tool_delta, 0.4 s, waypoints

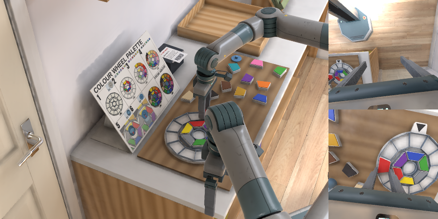R 126 1246 1317, 0 100 0, -44 0 -90, 41. L 114 968 724, 0 100 0, -38 0 -93, 128. Base. Camera 1302, -2 68 73, 100 3 0

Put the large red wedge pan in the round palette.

R501499511500500500491 L500500500 B500500500
